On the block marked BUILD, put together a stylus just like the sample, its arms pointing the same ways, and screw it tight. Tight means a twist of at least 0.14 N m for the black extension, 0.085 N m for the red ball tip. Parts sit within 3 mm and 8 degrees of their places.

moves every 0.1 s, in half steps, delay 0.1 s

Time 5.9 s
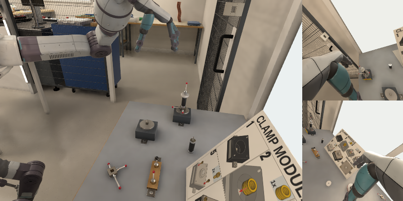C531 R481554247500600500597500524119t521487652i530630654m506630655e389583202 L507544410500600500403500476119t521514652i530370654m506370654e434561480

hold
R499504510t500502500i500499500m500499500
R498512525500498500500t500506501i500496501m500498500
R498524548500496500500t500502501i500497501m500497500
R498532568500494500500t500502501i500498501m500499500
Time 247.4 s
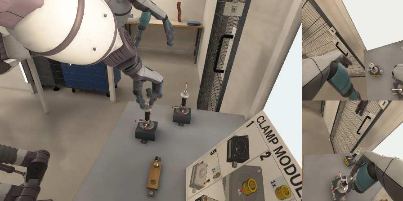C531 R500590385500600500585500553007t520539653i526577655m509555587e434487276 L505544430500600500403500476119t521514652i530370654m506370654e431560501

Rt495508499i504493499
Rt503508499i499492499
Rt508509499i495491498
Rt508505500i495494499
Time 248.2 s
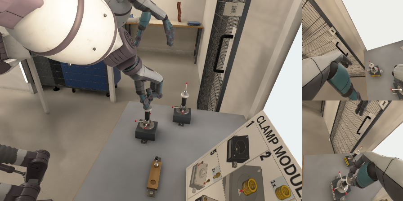C531 R500590385500600500585500553000t511548653i533567655m509555587e433487276 L505544430500600500403500476119t521514652i530370654m506370654e431560501

Rt510504498i496496498
Rt510505498i495495498
Rt510506498i496494498
Rt509507498
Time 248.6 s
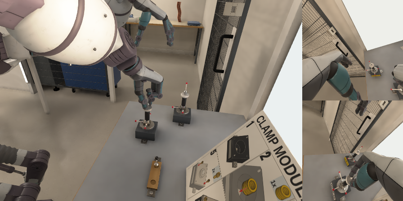C531 R501590385500600500585500553000t516544653i528571655m509555587e434487276 L505544430500600500403500476119t521514652i530370654m506370654e431560501

Rt505500500i498501500
Rt503497499i499504499
Rt501495499i499505499
Rt498496500i501504500
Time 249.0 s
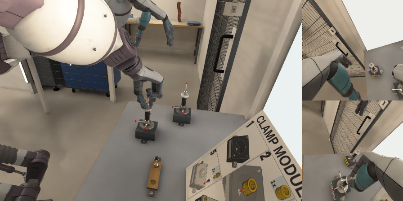C531 R500590385500600500585500553002t522542653i524574655m509555587e433487276 L505544430500600500403500476119t521514652i530370654m506370654e431560501

Rt492499500i506501500
Rt487504500i511496500
Rt487508500i512493500
Rt493508500i508493500
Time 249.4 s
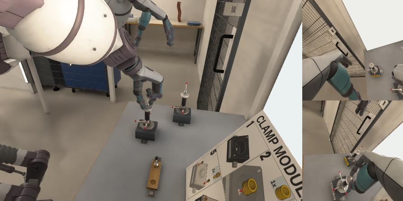C531 R500590385500600500585500553006t515539653i530576655m509555587e434487276 L505544430500600500403500476119t521514652i530370654m506370654e431560501

Rt500508500i501493499
Rt506509499i496491498
Rt508508499i495491498
Rt507504499i496496499
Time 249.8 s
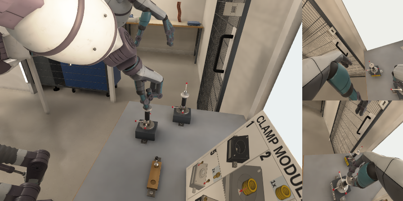C531 R500590385500600500585500553000t510549653i536566654m509555587e434487276 L505544430500600500403500476119t521514652i530370654m506370654e431560501

Rt507504500
Rt508503499i497497498
Rt509504499i496497498
Rt510504498i495497498
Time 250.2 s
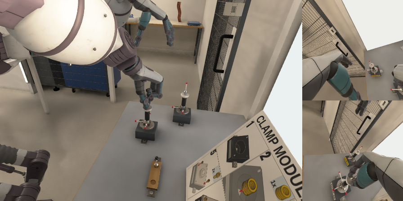C531 R500590385500600500585500553000t511548653i533567655m509555587e434487276 L505544430500600500403500476119t521514652i530370654m506370654e431560501

Rt510505498i495496498
Rt510506498i496495498
Rt509507498i497494498
hold
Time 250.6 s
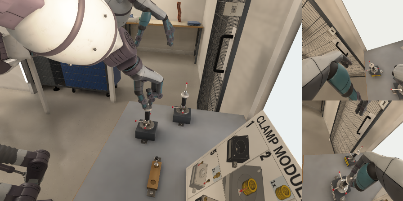C531 R501590385500600500585500553000t518544653i527571655m509555587e434487276 L505544430500600500403500476119t521514652i530370654m506370654e431560501

Rt503498500i498502500
Rt502495500i499505500
Rt500495500i500505500
Rt495498500i505503500
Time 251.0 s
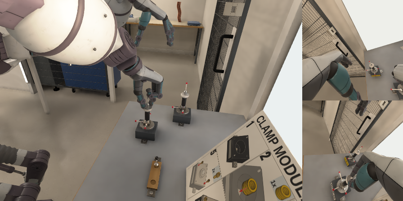C531 R500590385500600500585500553003t522541654i524574655m509555587e434487276 L505544430500600500403500476119t521514652i530370654m506370654e431560501

Rt489502500i510498500
Rt486507500i512494500
Rt490508499i509492499
Rt497508499i503493499
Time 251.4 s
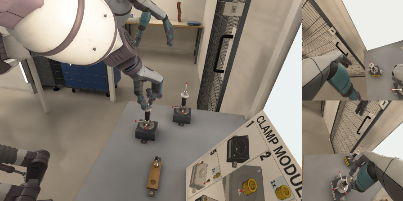C531 R500590385500600500585500553003t512541654i534574655m509555587e434487276 L505544430500600500403500476119t521514652i530370654m506370654e431560501

Rt504508499i498492498
Rt507509499i495492498
Rt508505500i496495499
hold
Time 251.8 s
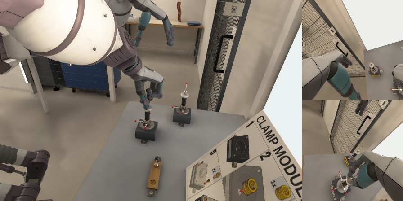C531 R500590385500600500585500553000t510549653i535566654m509555587e433487276 L505544430500600500403500476119t521514652i530370654m506370654e431560501

Rt508503500i497497499
Rt508503499i496497498
Rt509504498i495497498
Rt510505498i496496498
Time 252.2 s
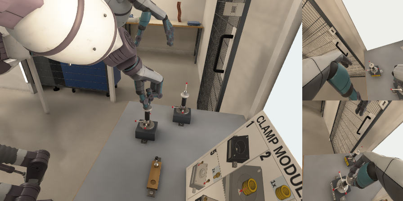C531 R500590385500600500585500553000t512548654i533567655m509555587e433487276 L505544430500600500403500476119t521514652i530370654m506370654e431560501

Rt510505498i496495498
Rt510506498i497495498
hold
Rt504499500i498502500
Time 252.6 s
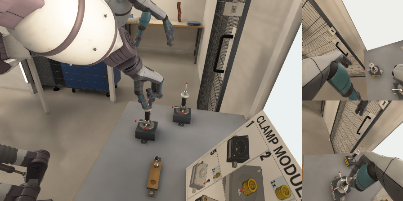C531 R501590385500600500585500553000t518544653i527571655m509555587e434487276 L505544430500600500403500476119t521514652i530370654m506370654e431560501

Rt502496500i498504500
Rt501495500i498505500
Rt497497500i502503500
Rt491500500i508500500
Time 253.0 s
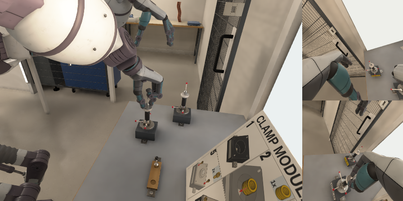C531 R500590385500600500585500553005t523540653i524575655m509555587e433487276 L505544430500600500403500476119t521514652i530370654m506370654e431560501

Rt487505500i512496500
Rt488508500i512493500
Rt494508499i506493499
Rt501508499i499492499
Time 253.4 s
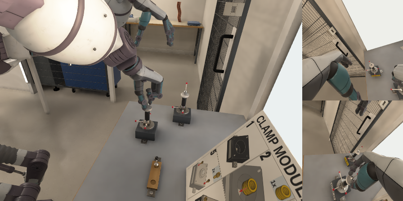C531 R500590385500600500585500553001t510543654i536573655m509555587e434487276 L505544430500600500403500476119t521514652i530370654m506370654e431560501

Rt506509499i495491498
Rt507508499i495492498
Rt508504500i497496499
Ri497497498
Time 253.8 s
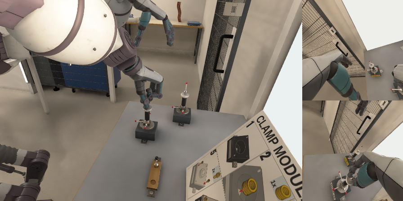C531 R500590385500600500585500553000t510549653i534566654m509555587e434487276 L505544430500600500403500476119t521514652i530370654m506370654e431560501

Rt509503499i497497498
Rt509503499i496497498
Rt510504498i495496498
Rt510505498i495496498
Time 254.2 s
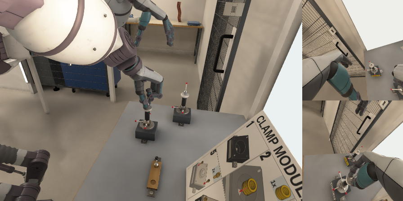C531 R500590385500600500585500553000t513546653i532569655m509555587e433487276 L505544430500600500403500476119t521514652i530370654m506370654e431560501

Rt510506498i496495498
Ri497494498
hold
Rt503498500i498503500
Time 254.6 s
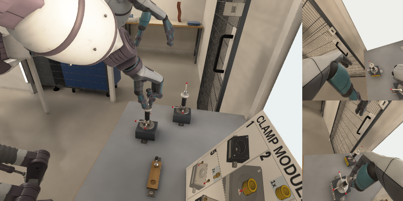C531 R501590385500600500585500553000t520543654i525572655m509555587e434487276 L505544430500600500403500476119t521514652i530370654m506370654e431560501

Rt502495500i499505500
Rt500495499i501505499
Rt494498500i506502500
Rt489503500i511498500
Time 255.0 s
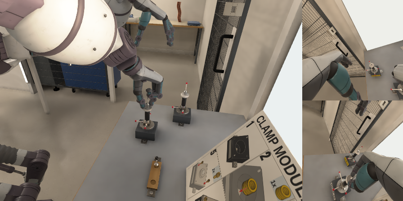C531 R500590385500600500585500553005t522540654i524575655m509555587e433487276 L505544430500600500403500476119t521514652i530370654m506370654e431560501

Rt486507500i512493500
Rt491508500i508492500
Rt498508499i502493499
Rt505509499i497492498
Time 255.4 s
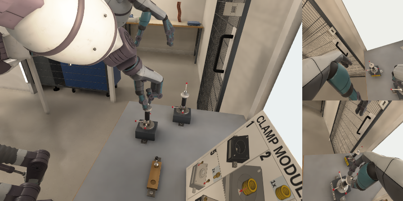C531 R500590385500600500585500553000t509543653i536572655m509555587e434487276 L505544430500600500403500476119t521514652i530370654m506370654e431560501

Rt508509499i495492498
Rt508505500i496495499
Ri497497499
Rt508503499i497497498
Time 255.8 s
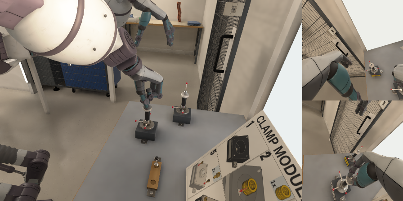C531 R500590385500600500585500553000t510550653i535566654m509555587e433487276 L505544430500600500403500476119t521514652i530370654m506370654e431560501

Rt509503499i496497498
Rt509504498i495497498
Rt510505498i495496498
Rt510506498i495495498
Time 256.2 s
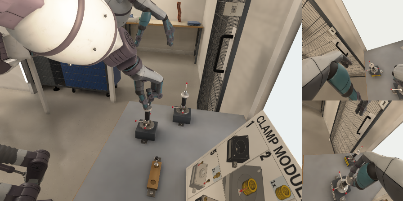C531 R501590385500600500585500553000t514546653i530569654m509555587e434487276 L505544430500600500403500476119t521514652i530370654m506370654e431560501

R500500500t510507498
hold
Rt504499499i499502500
Rt502496499i499505500
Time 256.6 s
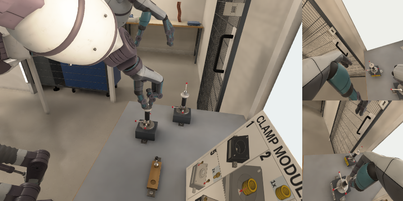C531 R501590385500600500585500553000t520543654i525572655m509555587e434487276 L505544430500600500403500476119t521514652i530370654m506370654e431560501

Rt501495500i499505500
Rt496497500i503503500
Rt490501500i509499500
Rt486506500i512495500
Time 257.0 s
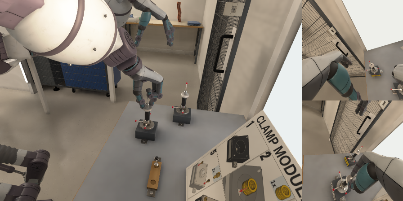C531 R500590385500600500585500553007t522539653i524576655m509555587e434487276 L505544430500600500403500476119t521514652i530370654m506370654e431560501

Rt488508500i511493500
Rt495508500i504493500
Rt503508499i499492498
Rt508509499i495491498
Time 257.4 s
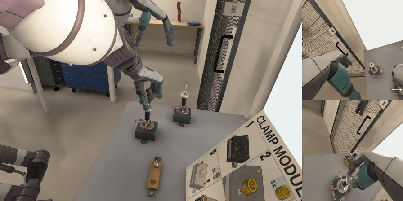C531 R501590385500600500585500553000t507546653i538570655m509555587e434487276 L505544430500600500403500476119t521514652i530370654m506370654e431560501

Rt508505499i495494498
Rt508504500
Ri497497498
Rt508504499i497497498
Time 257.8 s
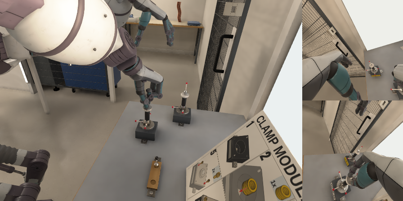C531 R501590385500600500585500553000t510549653i534567655m509555587e434487276 L505544430500600500403500476119t521514652i530370654m506370654e431560501

Rt509504498i496497498
Rt510504498i495496498
Rt510505498i495495498
Rt510506498i496495498
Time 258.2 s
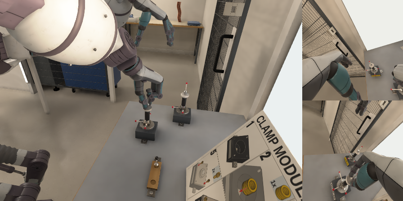C531 R501590385500600500585500553000t515545653i529570654m509555587e434487276 L505544430500600500403500476119t521514652i530370654m506370654e431560501

hold
Rt505500500i498502500
Rt503497500i499504500
Rt502495500i499506500
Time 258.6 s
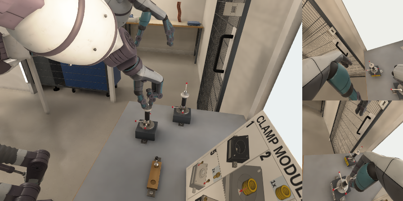C531 R501590385500600501585500553000t521543653i524572655m509555587e434487276 L505544430500600500403500476119t521514652i530370654m506370654e431560501

Rt499497500i502504500
Rt493499500i507501500
Rt487504500i511496500
Rt487508500i512493500
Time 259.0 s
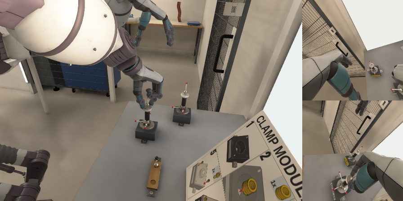C531 R501590385500600500585500553007t520539653i527577655m509555587e434487276 L505544430500600500403500476119t521514652i530370654m506370654e431560501

Rt492508500i507492500
Rt500508499i501492499
Rt506509499i496491498
Rt508508499i495492498
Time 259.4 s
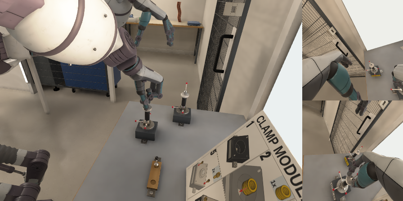C531 R501590385500600500585500553000t508547653i538568655m509555587e434487276 L505544430500600500403500476119t521514652i530370654m506370654e431560501

Rt507504500i496496499
Rt507504500i497497499
Rt508503499i497497498
Rt509504498i497497498
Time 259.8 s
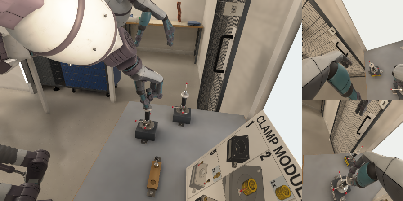C531 R500590385500600500585500553000t511548654i534566655m509555587e434487276 L505544430500600500403500476119t521514652i530370654m506370654e431560501

Rt509504498i496497498
Rt509504498i496497498
Rt509505498i496496498
Ri496495498
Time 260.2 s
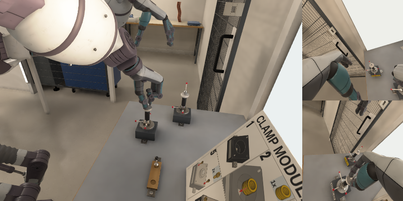C531 R501590385500600500585500553000t515545653i530569654m509555587e434487276 L505544430500600500403500476119t521514652i530370654m506370654e431560501

Rt507507498
Rt502498500i498503500
Rt501495500i500506500
Rt500496500i502506500
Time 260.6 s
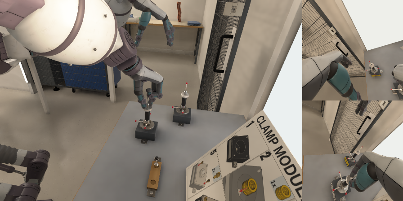C531 R501590385500600500585500553000t519543653i525572655m509555587e434487276 L505544430500600500403500476119t521514652i530370654m506370654e431560501

Rt496498500i505502500
Rt491503500i509498500
Rt489506500i510494500
Rt491508500i507493500
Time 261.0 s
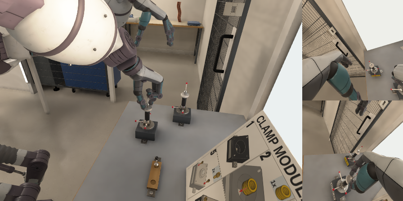C531 R501590385500600500585500553005t515540653i531576655m509555587e434487276 L505544430500600500403500476119t521514652i530370654m506370654e431560501

Rt498507500i502493500
Rt504508499i497492498
Rt508508499i495491498
Rt508505499i496494498
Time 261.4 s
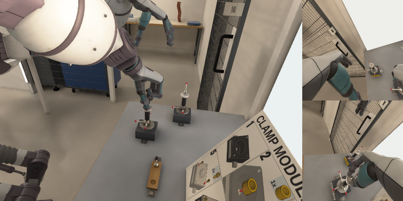C531 R501590385500600500585500553000t508547653i537569655m509555587e434487276 L505544430500600500403500476119t521514652i530370654m506370654e431560501

Rt507504500
Ri498497499
hold
Rt507504499
